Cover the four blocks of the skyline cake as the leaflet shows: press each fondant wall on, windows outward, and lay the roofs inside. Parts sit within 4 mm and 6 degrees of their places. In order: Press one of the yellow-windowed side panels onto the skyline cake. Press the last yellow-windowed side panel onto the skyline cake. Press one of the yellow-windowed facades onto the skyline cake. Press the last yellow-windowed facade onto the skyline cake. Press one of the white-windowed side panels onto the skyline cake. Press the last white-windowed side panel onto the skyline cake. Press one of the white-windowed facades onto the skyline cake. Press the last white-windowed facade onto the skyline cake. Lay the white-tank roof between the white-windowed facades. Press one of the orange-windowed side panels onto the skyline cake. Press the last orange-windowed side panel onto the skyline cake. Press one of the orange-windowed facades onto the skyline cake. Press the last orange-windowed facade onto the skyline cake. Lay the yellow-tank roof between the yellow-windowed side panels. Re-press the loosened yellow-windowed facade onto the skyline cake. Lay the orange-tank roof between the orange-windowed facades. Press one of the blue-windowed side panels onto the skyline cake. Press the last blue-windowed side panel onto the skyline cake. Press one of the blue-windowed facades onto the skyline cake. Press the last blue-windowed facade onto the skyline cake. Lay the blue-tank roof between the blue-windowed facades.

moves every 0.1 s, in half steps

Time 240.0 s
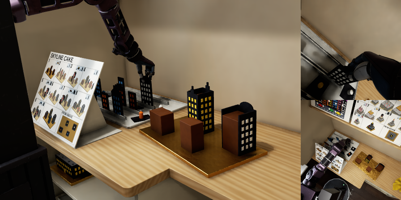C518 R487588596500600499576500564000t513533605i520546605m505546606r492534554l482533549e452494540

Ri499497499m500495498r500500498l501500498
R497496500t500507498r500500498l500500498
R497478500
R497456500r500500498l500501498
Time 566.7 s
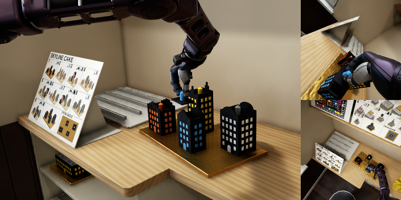C518 R518571485504600508450495586011t513524605i520548605m506549605r492534554l482533549e501499413

hold
hold
hold
hold
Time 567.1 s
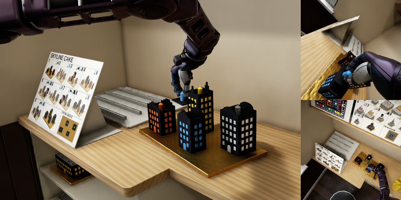C518 R518571485505600508450495586011t513524605i520548605m506549605r492534554l482533549e501499412

hold
hold
hold
hold
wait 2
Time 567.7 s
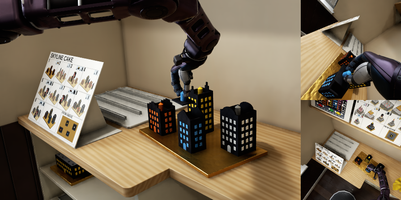C518 R518571485505600508450495586011t513524605i520548605m506549605r492534554l482533549e501499412

R509504507498500498500
R521510514496500496500
R526518517497500494500
R521522514
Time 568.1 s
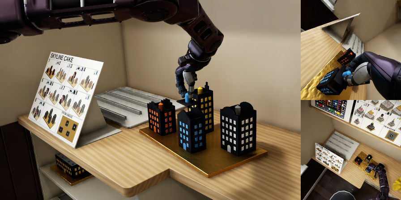C518 R522573487507600507450498586011t513524605i520548605m506549605r492534554l482533549e501501416

R511522507
R504520502
R500512500498500498500
hold
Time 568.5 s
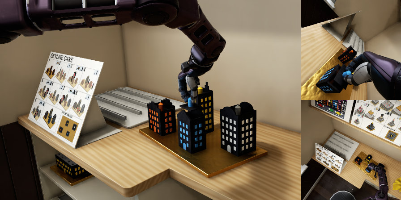C518 R523577488508600506450499586011t513524605i520548605m506549605r492534554l482533549e501502419

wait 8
R496500502
hold
hold
hold
R496498500
hold
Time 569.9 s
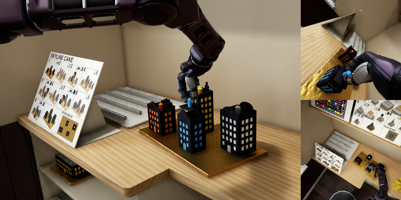C518 R523577488508600506450499586011t513524605i520548605m506549605r492534554l482533549e501502420

R496498498
hold
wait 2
R498496502
hold
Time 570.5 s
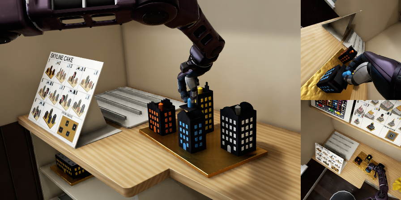C518 R523577487508600506450499586011t513524605i520548605m506549605r492534554l482533549e501502419

hold
hold
hold
R496498500
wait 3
R498502500
R498508500e500514500
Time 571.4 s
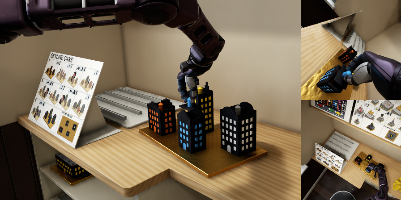C518 R523577487508600506450499586011t513524605i520548605m506549605r492534554l482533549e501502419

R496512500e502520502
hold
hold
hold
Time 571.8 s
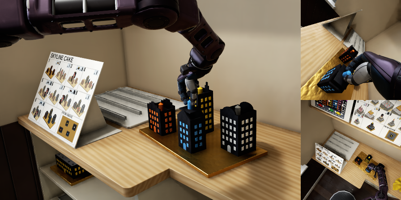C518 R523579487508600506449499586011t513524605i520548605m506549605r492534554l482533549e501504419

hold
R498500502
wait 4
R496506500e500510502
R496516500e500520502
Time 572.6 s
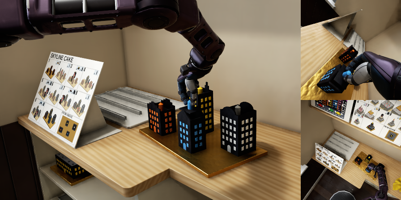C518 R523579487508600506450499586011t513524605i520548605m506549605r492534554l482533549e501505419

R498522500e500526500
R498514500
hold
hold
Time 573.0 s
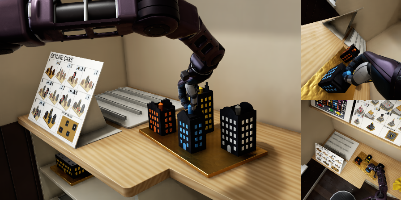C518 R523582487508600506450499586011t513524605i520548605m506549605r492534554l482533549e501508419

hold
hold
hold
hold
R498498502
hold
hold
hold
hold
R498500500
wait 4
R498498500
hold
hold
hold
R496500500
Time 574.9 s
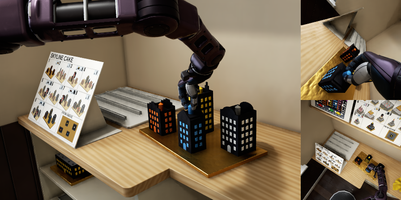C518 R523582487508600506450499586011t513524605i520548605m506549605r492534554l482533549e501508419

R496506500e500510502
R498512500e500516502
hold
hold
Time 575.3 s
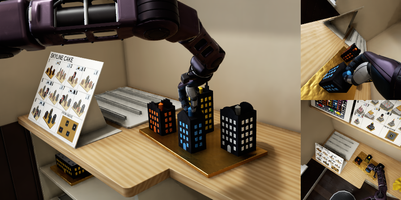C518 R523584487508600506450499586011t513524605i520548605m506549605r492534554l482533549e501510419

hold
hold
R496500502
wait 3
R498502500
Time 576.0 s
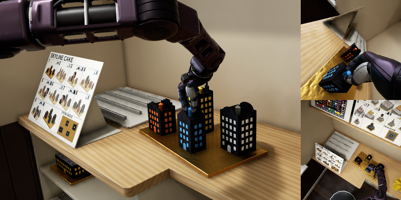C518 R523584487508600506450499586011t513524605i520548605m506549605r492534554l482533549e501510419

R498510500e500516502
R498520500e502528502
R496520500
hold
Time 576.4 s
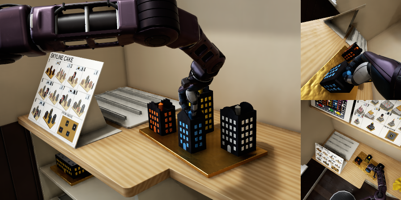C518 R523587487508600506450499586011t513524605i520548605m506549605r492534554l482533549e501513419

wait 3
Rt500502499
Rt500501500m500499500
Rt500499500i500501500m500501500
Rt500497500i500503500m500503500
Rt500495500i500505500m500505500
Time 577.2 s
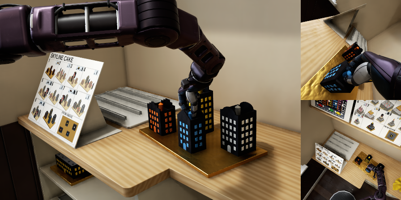C518 R523588487508600506450499586013t513523605i520548605m506549606r492534554l482533549e501513419

hold
Rt500501500i500505500m500505500r500500501l500500501
hold
hold
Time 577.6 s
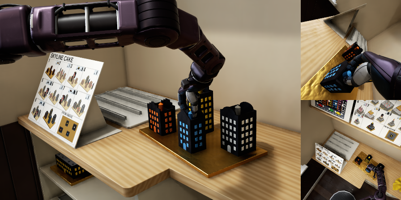C518 R523588487508600506450499586021t513521605i520554605m506556605r492534555l482533549e501513419

hold
R498496500m499500500
R498484500e500490502
R498466500e502474504
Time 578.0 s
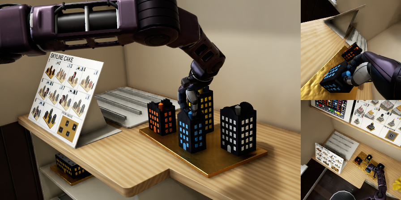C518 R523586487508600506449499586021t513522605i520555605m505556605r492534555l482533550e501512419

R498452500e502460504
R496450502e500454504
R496458502e502462504
R496474500e501474506
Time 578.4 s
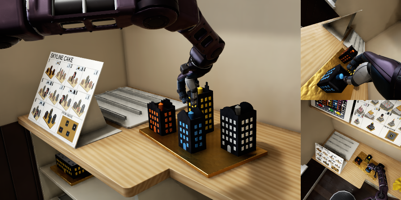C518 R523577487508600506449499586021t513522605i520555605m505556605r492534555l482533550e501504419

R498488500
hold
hold
hold
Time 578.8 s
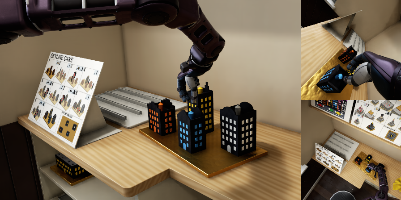C518 R523577487508600506450499586021t513522605i520555605m505556605r492534555l482533550e501502419

R498494502i500502501
R498474500t500488500i500514501m500512500
R496452500t500476500i500525500m500524500
R492436497t500472499i500528499m500527501
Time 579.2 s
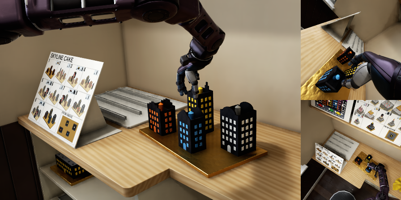C518 R523571487508599506450499586054t513507606i520574606m505573606r492534555l482533550e501501417

R487434494t500478498m500522499
R477446487
R464462478i500504499
R446478464
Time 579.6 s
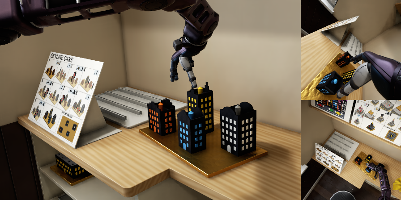C518 R518562484508599506450499586081t513490603i520588605m505589605r492534555l482533550e500495411

R429486450t500499500
R416490440e480466429
R410490438
R410492440
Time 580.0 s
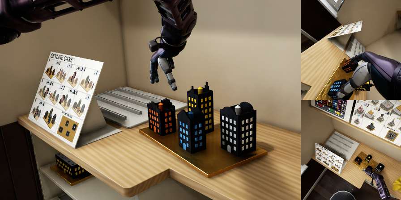C518 R505560474509599506450499586081t513489603i520589604m505589605r492534555l482533550e496488398

R419494447500498502500
R434496459
R447496468
R468498482
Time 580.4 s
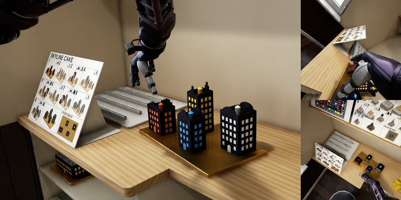C518 R491559465508599506449499586081t513489603i520589604m505589605r492534555l482533550e492481390

hold
R496500500
R498500502
hold
hold
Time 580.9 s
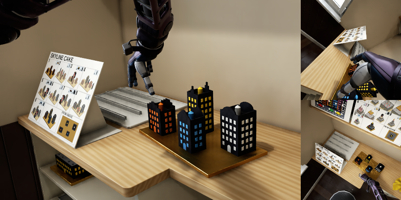C518 R490559464508600506449499586081t513489603i520589604m505589605r492534555l482533550e491480390

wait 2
R500500502
hold
R498500502
hold
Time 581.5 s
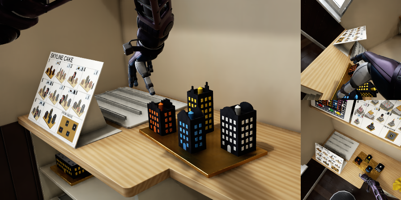C518 R490559464508600506449499586081t513489603i520589604m505589605r492534555l482533550e491480390

hold
hold
hold
hold
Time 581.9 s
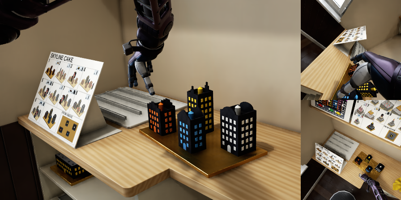C518 R490559464508600506449499586081t513489603i520589604m505589605r492534555l482533550e491480390

hold
hold
hold
hold
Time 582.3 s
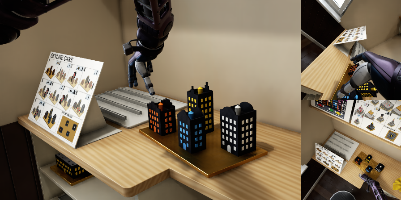C518 R490559464508600506449499586081t513489603i520589604m505589605r492534555l482533550e491480390

done
